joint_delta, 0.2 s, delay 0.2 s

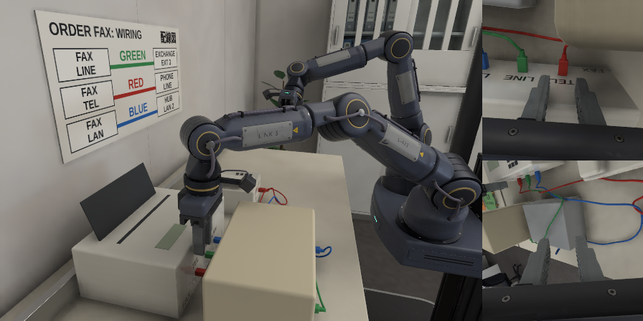R joints -55 37 -43 84 53 62 3, 488 102 247, 9 70 -71, -9 -70 -71, 28. L joints 12 55 -49 34 24 87 143, 582 516 114, 2 0 -100, -2 100 0, 28. Torso joints 418. Base. Camera 373 1021 492, 24 -91 -34, -97 -26 2

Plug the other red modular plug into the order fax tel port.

R494486496512492501502507 L499485500451494560515500 B500500500
